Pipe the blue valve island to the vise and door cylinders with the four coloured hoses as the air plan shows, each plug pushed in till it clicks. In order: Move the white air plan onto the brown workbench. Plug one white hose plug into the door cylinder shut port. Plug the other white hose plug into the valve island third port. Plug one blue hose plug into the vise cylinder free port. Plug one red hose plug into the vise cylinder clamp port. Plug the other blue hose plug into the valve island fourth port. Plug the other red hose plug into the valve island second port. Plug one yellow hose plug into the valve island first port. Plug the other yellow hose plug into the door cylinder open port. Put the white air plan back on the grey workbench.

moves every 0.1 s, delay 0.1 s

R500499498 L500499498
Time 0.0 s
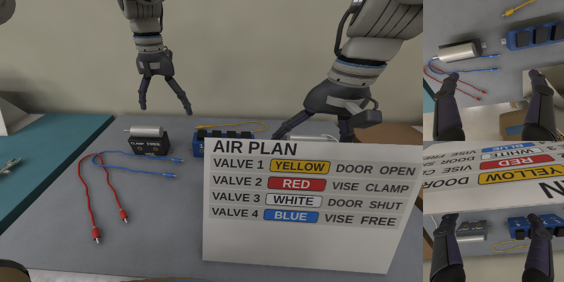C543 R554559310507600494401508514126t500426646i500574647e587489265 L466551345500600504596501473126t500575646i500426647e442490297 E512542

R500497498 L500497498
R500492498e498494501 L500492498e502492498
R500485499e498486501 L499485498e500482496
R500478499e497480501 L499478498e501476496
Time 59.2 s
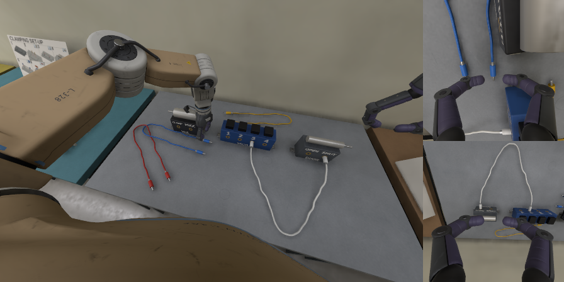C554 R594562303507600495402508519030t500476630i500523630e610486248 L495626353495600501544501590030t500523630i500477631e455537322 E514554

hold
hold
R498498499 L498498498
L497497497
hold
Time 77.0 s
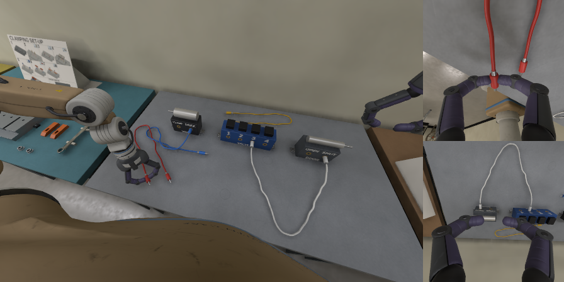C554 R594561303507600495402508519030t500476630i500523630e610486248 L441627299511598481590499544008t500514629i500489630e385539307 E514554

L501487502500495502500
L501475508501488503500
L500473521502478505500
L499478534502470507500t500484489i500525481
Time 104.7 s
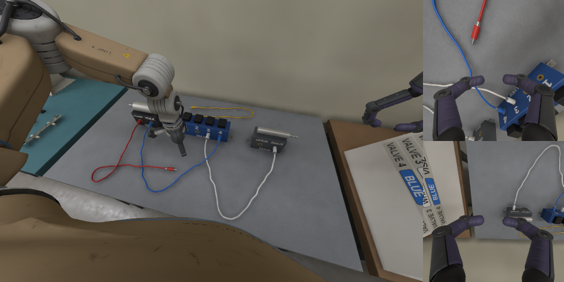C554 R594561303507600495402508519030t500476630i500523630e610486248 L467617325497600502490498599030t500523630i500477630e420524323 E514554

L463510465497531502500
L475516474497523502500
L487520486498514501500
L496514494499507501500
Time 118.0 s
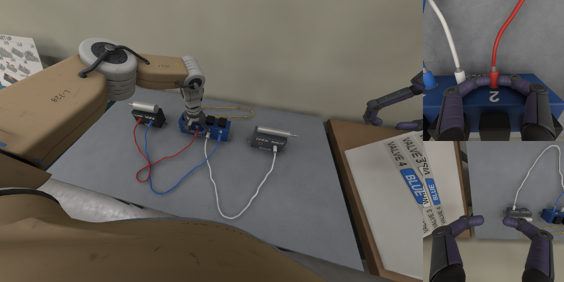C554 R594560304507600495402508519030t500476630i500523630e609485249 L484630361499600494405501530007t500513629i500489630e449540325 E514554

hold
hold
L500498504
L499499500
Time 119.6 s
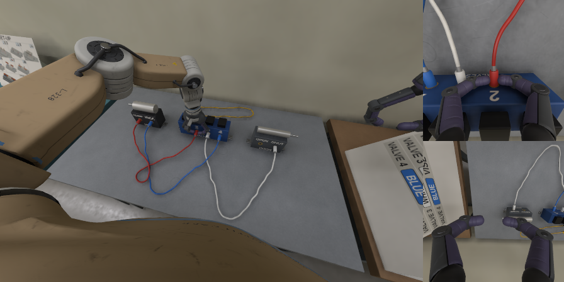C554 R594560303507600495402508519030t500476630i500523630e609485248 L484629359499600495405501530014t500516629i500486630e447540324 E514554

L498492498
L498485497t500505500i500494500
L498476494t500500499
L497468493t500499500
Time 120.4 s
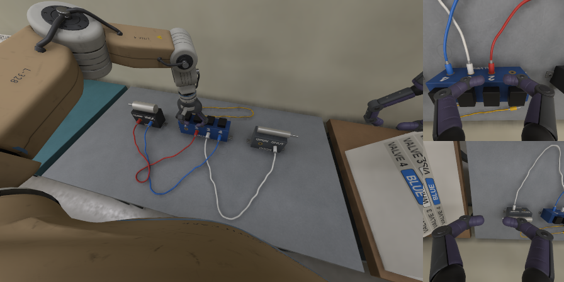C554 R594560303507600495402508519030t500476630i500523630e609485248 L476606356500600496405501530030t500524630i500477630e436523324 E514554

L457457486499495500500e459464489
L457461484499490500500e461467485
L466471486499485500500
L479481491499483500500e484489492
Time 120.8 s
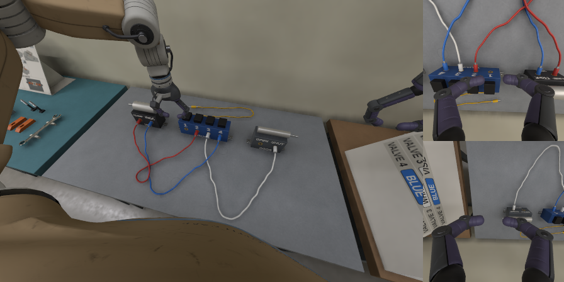C554 R594560303507600495402508519030t500476630i500523630e609485248 L461591351501600496401502513030t500524630i500477630e419510318 E514554

L491490496499488501500e496494496
L497497498e502497499
hold
hold
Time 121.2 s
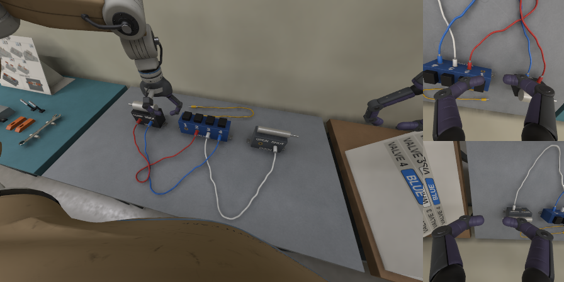C554 R594560303507600495402508519030t500476630i500523630e609485248 L459590350501600496400501506030t500524630i500477630e417508317 E514554

hold
hold
L499499498
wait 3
B500500497
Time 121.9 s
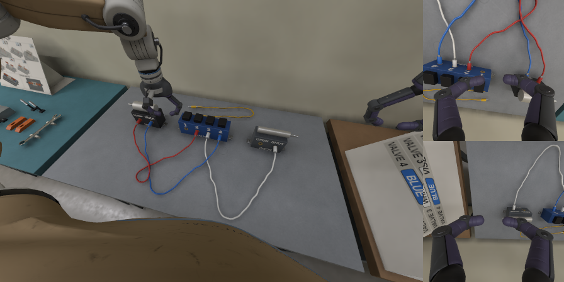C554 R594560303507600495402508519030t500476630i500523630e609485248 L459590350500600496400501506030t500524630i500477630e417508317 E514554

B498503489
B496507478
B494511467
B493514456
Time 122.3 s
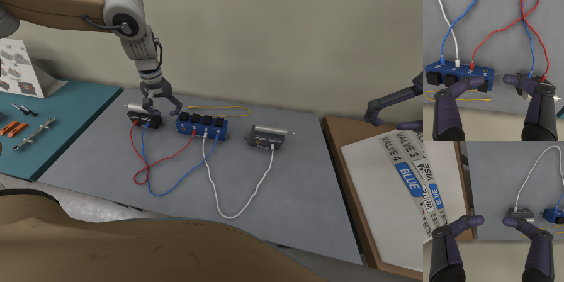C554 R594560303507600495402508519030t500476630i500523630e609485247 L459590350500600496400501506030t500524630i500477630e416508317 E514554

B492517446
B490520437
B489522431
B489524426
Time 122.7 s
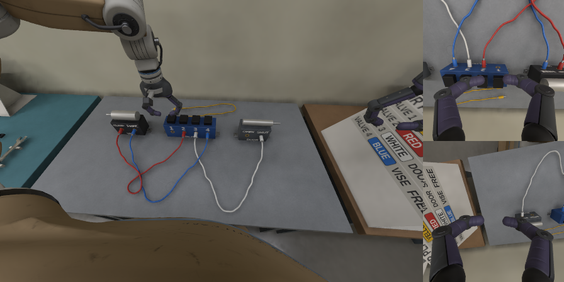C554 R594560303507600495402508519030t500476630i500523630e610485251 L459590350500600496400501506030t500524630i500477630e416508315 E514554

B488526422
B487527418
B488525421
B488525422
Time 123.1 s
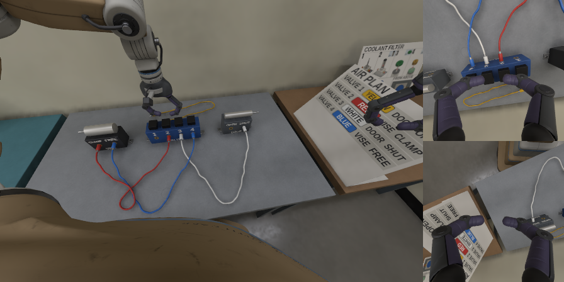C554 R594560303507600495402508519030t500476630i500523630e610485252 L459590350500600496400501506030t500524630i500477630e416508315 E514554

B489524427
B490522432
B490520438
B491517447
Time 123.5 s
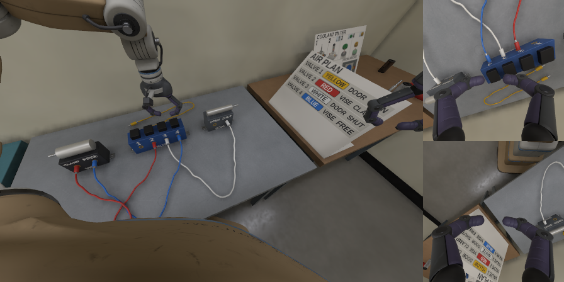C554 R594560303507600495402508519030t500476630i500523630e609485248 L459590350500600495400501506030t500524630i500477630e417508317 E514554

B493513458
B495510469
B497507480
B499503491
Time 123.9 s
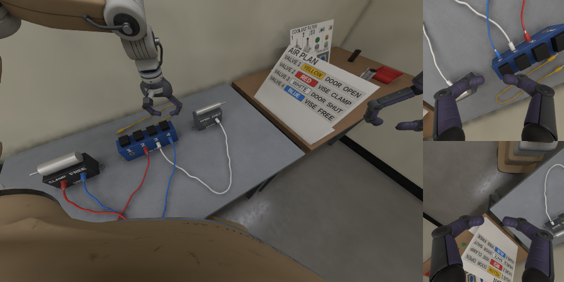C554 R594560303507600495402508519030t500476630i500523630e609485249 L459590350500600496400501506030t500524630i500477630e417508317 E514554

hold
hold
hold
hold
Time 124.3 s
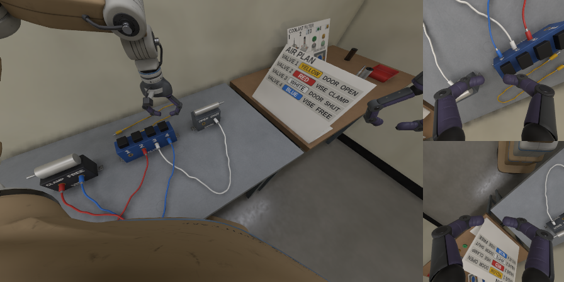C554 R594560303507600495402508519030t500476630i500523630e609485248 L459590350500600496400501506030t500524630i500477630e417508317 E514554

hold
L492494497500490500500
L484490494500478500500e489492493
L476489493500468500500e482492490
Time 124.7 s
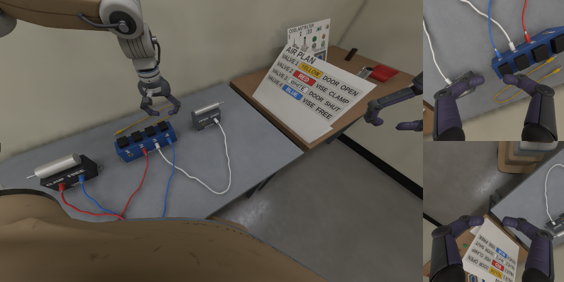C554 R594560303507600495402508519030t500476630i500523630e609485248 L455588349501600496400501491030t500524630i500477630e414507315 E514554

L470490495500461500500e478498491
L465495499500457500500e478500491
L463500503500457500500e479501491
L459507506500458500500e479508494
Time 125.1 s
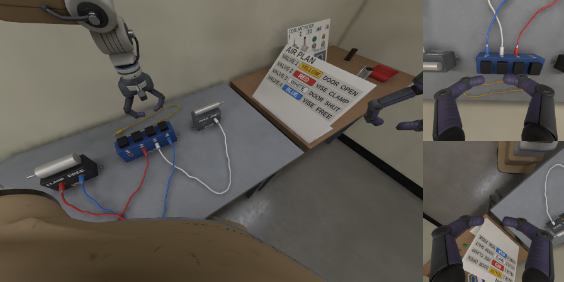C554 R594560303507600495402508519030t500476630i500523630e609485248 L438587349504600498428501431030t500524630i500477630e404506311 E514554

L455513510500458500500e478515496
L451520514500458501500e481519498
L448524517500459501500e484521499
L449526518500462500500e487524501
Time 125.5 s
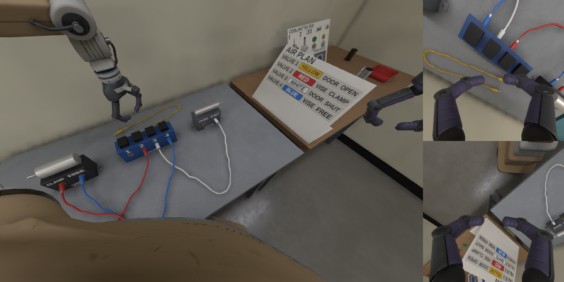C554 R594560303507600495402508519030t500476630i500523630e609485248 L417596354505600499481500402030t500524630i500477630e395513309 E514554

L448529519501463501500
L449532519501465501500
L452533518501467501500
L452536518501466501500
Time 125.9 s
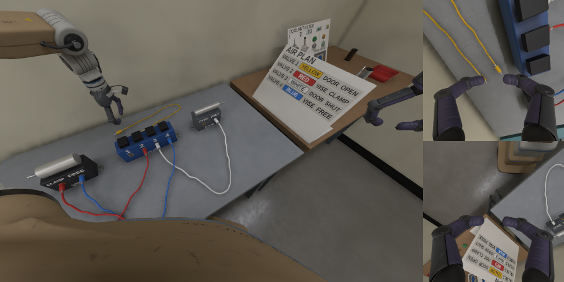C554 R594560303507600495402508519030t500476630i500523630e610485248 L395611361504600501532499405030t500524630i500477630e393525311 E514554

L456536515501467501500e515538515
L465533509502472501500e513539511
L477526502502479501500
L489514499501488501500
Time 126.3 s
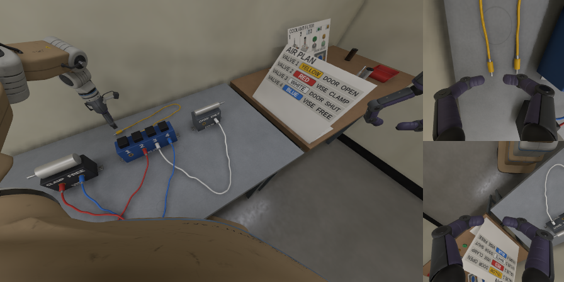C554 R594560303507600495402508519030t500476630i500523630e610485248 L382624364503600503565500424030t500524630i500477630e397539315 E514554

hold
L502498499
hold
L501499498
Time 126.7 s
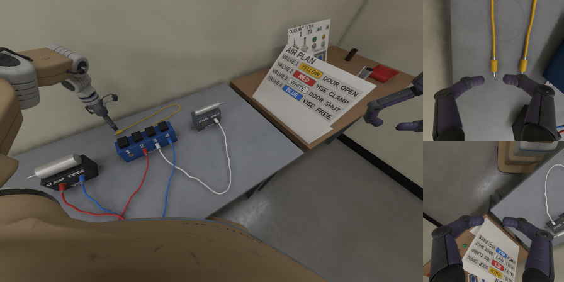C554 R594560303507600495402508519030t500476630i500523630e610485248 L382624364503600503566501425030t500524630i500477630e398540316 E514554

L501504498
L502509499
L503515501
L504518502501501500500
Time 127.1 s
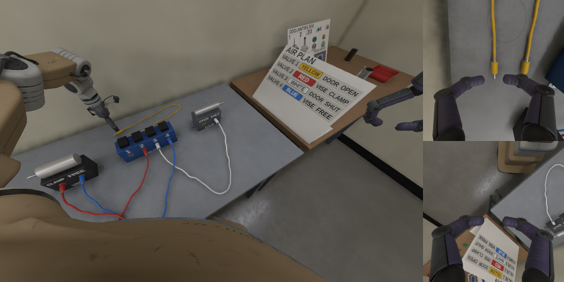C554 R594560303507600495402508519030t500476630i500523630e610485248 L383630365503600503566500425030t500524630i500477630e401544317 E514554

L504520502
L503518500
L502513499
L501508498
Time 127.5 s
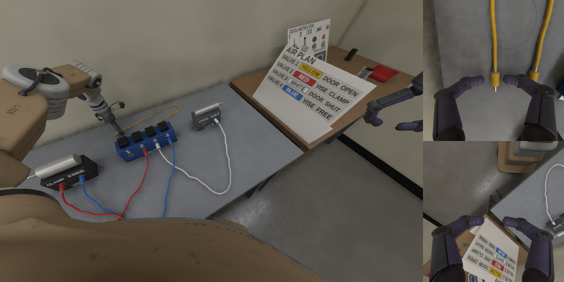C554 R594560303507600495402508519030t500476630i500523630e610485248 L383637366503600503565501424030t500524630i500477630e405551318 E514554

L501503498
hold
L501498498
hold
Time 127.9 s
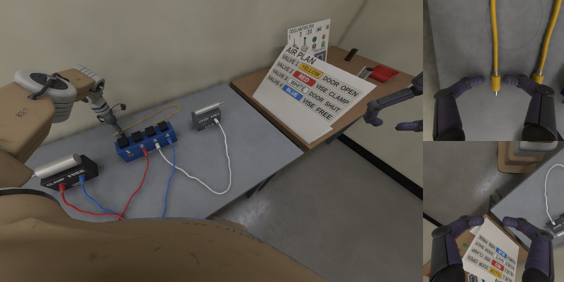C554 R594560303507600495402508519030t500476630i500523630e610485248 L383639366503600504565501424030t500524630i500477630e406552319 E514554

hold
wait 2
L502497497
hold
L502497497
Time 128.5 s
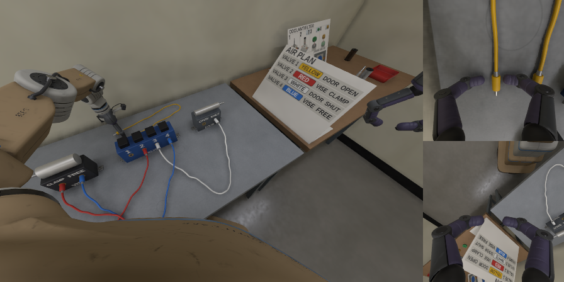C554 R594560303507600495402508519030t500476630i500523630e610485248 L383638366503600504565501424030t500524630i500477630e406552319 E514554

hold
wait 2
Lt500495500i500505500
hold
hold
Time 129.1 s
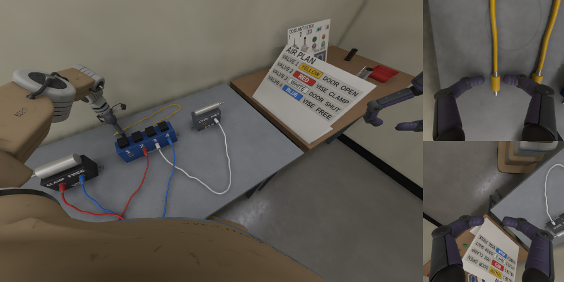C554 R594560303507600495402508519030t500476630i500523630e610485248 L383638366503600504565501424023t500520630i500480630e406552319 E514554

Lt500497500i500505500
Li500505500
Lt500497500
Lt500497500i500505500
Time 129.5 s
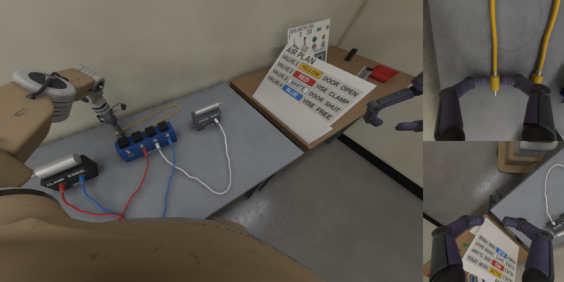C554 R594560303507600495402508519030t500476630i500523630e610485248 L383638366503600504565501424016t500518630i500485630e406552319 E514554

Lt500496500i500505500
Lt500501500i500505500
Lt500495497i500509495
Lt500488492i500518487
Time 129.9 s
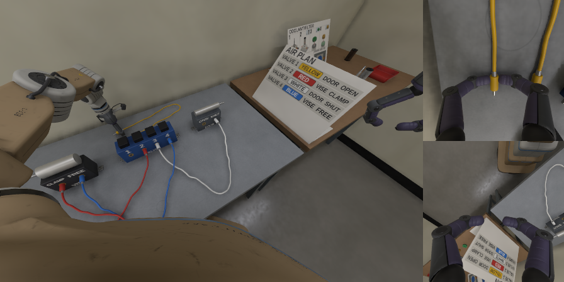C554 R594560303507600495402508519030t500476630i500523630e609485248 L383638366503600504565501424012t500517631i500488631e406552319 E514554

Lt500482488i500524481
Li500523483
Lt500483489i500524483
hold
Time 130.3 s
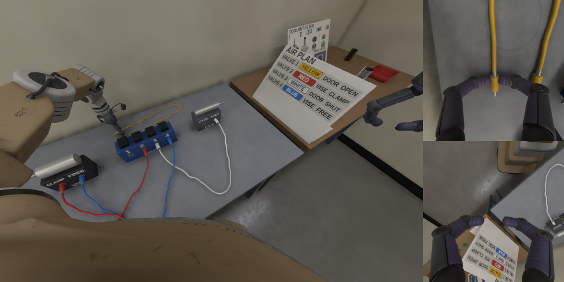C554 R594560303507600495402508519030t500476630i500523630e610485248 L383638366503600504565501424008t500514629i500490629e406552319 E514554

hold
L501493497
L501488497
L501483496
L501480497
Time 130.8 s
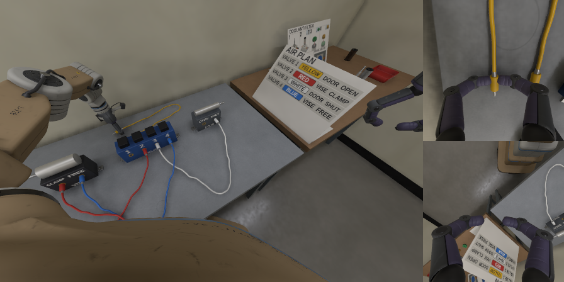C554 R594560303507600495402508519030t500476630i500523630e610485248 L383635366503600504565501424008t500514629i500490629e404549318 E514554

L501477497
L502478497
L502485496
hold
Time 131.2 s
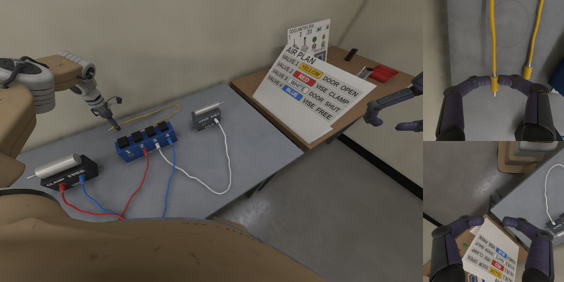C554 R594560303507600495402508519030t500476630i500523630e610485248 L383627366503600504565501424008t500514629i500490629e401543318 E514554

hold
hold
L510490499500503500500
L520483501500506500500
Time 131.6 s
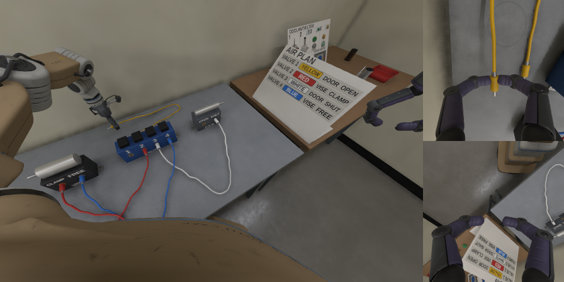C554 R594560303507600495402508519030t500476630i500523630e610485248 L386625367503600504563501422008t500514629i500490629e401542317 E514554

L530477503500509500500
L537474505500511500500
L539473505500511500500
L539474504500511500500
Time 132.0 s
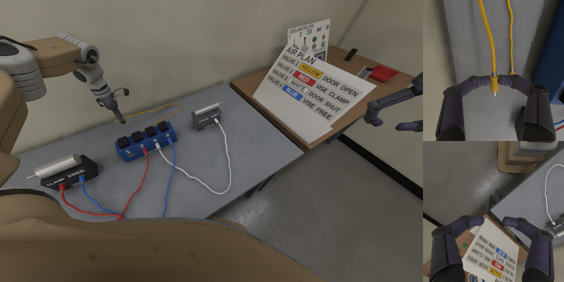C554 R594560303507600495402508519030t500476630i500523630e609485248 L400615370503600504550502414008t500514629i500490629e403535318 E514554

L541475504500512499500e519485507
L541478504500512500500e525486508
L541481505500511500500e529489509
L542484506499511500500
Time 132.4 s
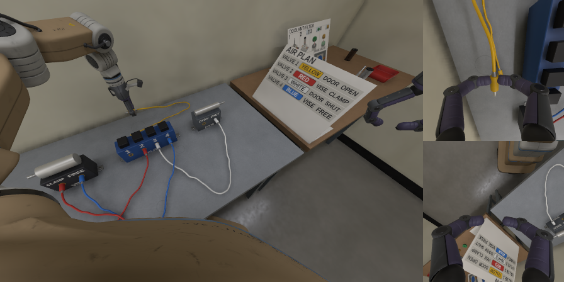C554 R594560303507600495402508519030t500476630i500523630e609485248 L415607373504600503536502407008t500514629i500490629e411529321 E514554

L543487505499511499500
L545489503500511499500
L546492500501512500500e531494504
L545494497500512500500e532492502
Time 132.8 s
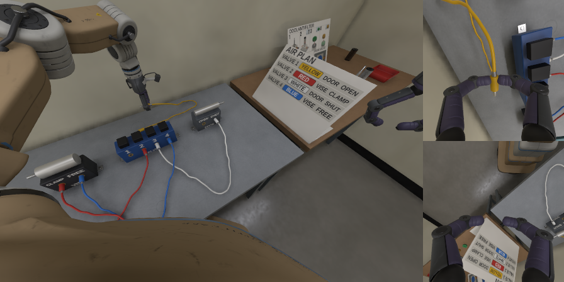C554 R594560303507600495402508519030t500476630i500523630e609485247 L434603375504600502520501402007t500514629i500490629e424526324 E514554

L544495493500511500500e529495501
L544497489500511500500
L543499483500511499500
L540501478500511499500
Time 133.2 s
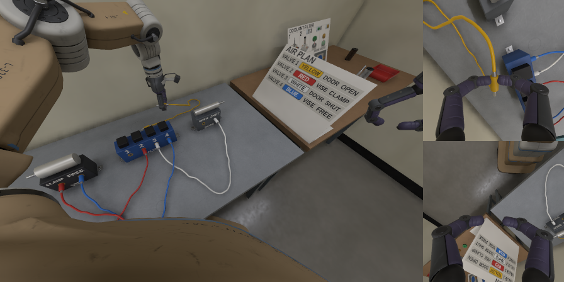C554 R594560303507600495402508519030t500476630i500523630e609485247 L455602371504600501502501400007t500514629i500490629e433524324 E514554

L536502471500511499500
L531503467500511499500
L526505463500512499500e497494499
L520507460500512500500e497494499
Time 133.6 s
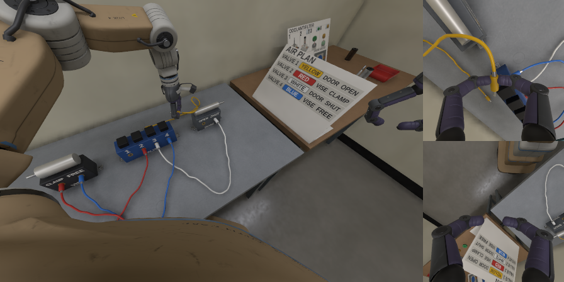C554 R594560303507600495402508519030t500476630i500523630e609485247 L468605358504600501484502401007t500514629i500490629e431522323 E514554

L512508457499512500500e491497499
L505510455499512499500
L498511455499511499500
L494511457499511499500
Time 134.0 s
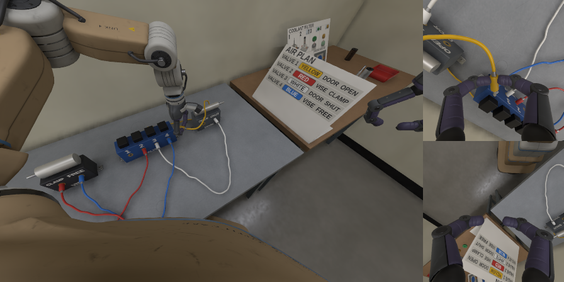C554 R594560303507600495402508519030t500476630i500523630e609485248 L470609340505600500468502405007t500514629i500489629e425522323 E514554

L493509465499509500500
L494506474499506500500
L497503485499503500500
hold
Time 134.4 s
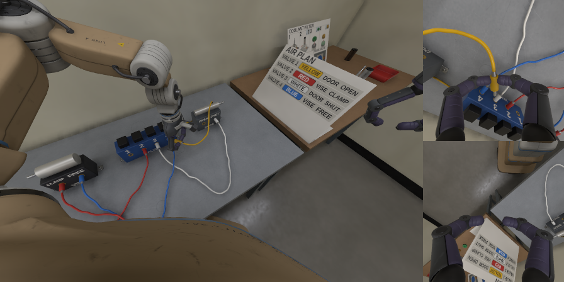C554 R594560303507600495402508519030t500476630i500523630e609485248 L468612331505600499461502408007t500513629i500489629e422524323 E514554

hold
hold
hold
hold
L498499500
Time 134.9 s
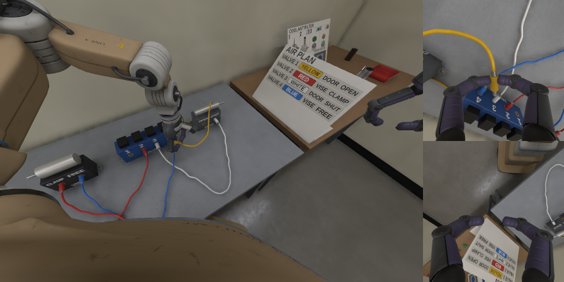C554 R594560303507600495402508519030t500476630i500523630e609485248 L468612331505600499461501408007t500513629i500489629e422524323 E514554

hold
L498499500
hold
hold
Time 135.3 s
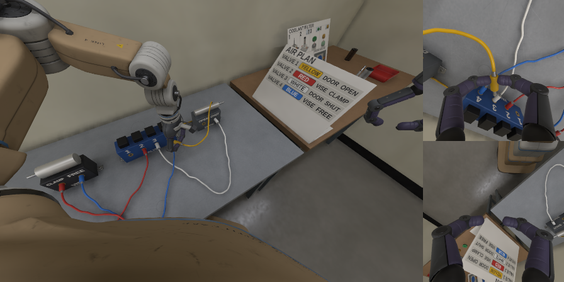C554 R594560303507600495402508519030t500476630i500523630e609485248 L467612331505600499461501408007t500513629i500489629e421524323 E514554

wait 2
L490498494500504500500
L478497489500508500500
L467495484500510500500e470493491
L460494481500512500500e464493487
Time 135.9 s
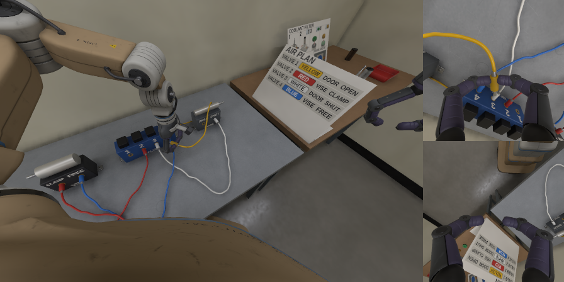C554 R594560303507600495402508519030t500476630i500523630e609485248 L459611328505600499452501412007t500513629i500489629e413523321 E514554

L458495480500513500500
L457498480500514500500
L457501480499514501500
L457504481499514501500
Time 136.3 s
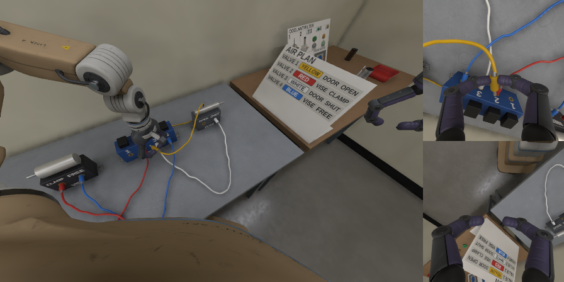C554 R594560303507600495402508519030t500476630i500523630e609485248 L442611320505600498436502423007t500513629i500489629e395523313 E514554

L458506483500513501500
L457508483500514500500
L458510484500514500500
L461511485500513501500
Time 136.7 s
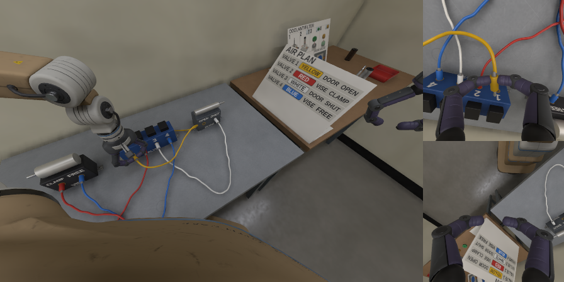C554 R594560303507600495402508519030t500476630i500523630e609485248 L426614315505600497423502436007t500513629i500489629e378530299 E514554

L467510487500511501500
L477507490500508501500
L488503494
hold
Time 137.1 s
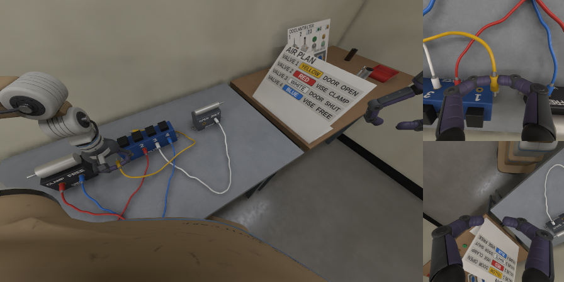C554 R594560303507600495402508519030t500476630i500523630e609485248 L414618311504600497415502447007t500513629i500489629e370535289 E514554

hold
hold
hold
Lt500484490i500525481
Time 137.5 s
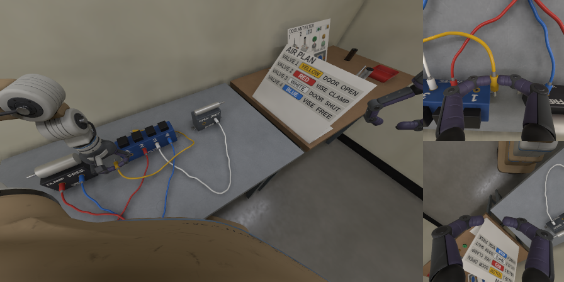C554 R594560303507600495402508519030t500476630i500523630e609485248 L414618311504600497415501447007t500513629i500489629e370535289 E514554

L501498499
L502498499
hold
hold
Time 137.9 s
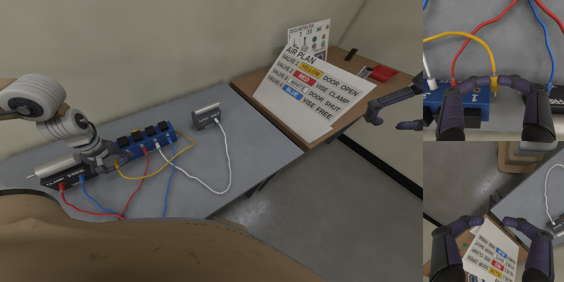C554 R594560303507600495402508519030t500476630i500523630e609485248 L414618311504600497415501447007t500513629i500489629e370535289 E514554

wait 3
Re502497503 L506503501499502500500e507494511
L512508504499503500500e512492520
L515513507499504499500e515496522
L515516509499505499500e515503521
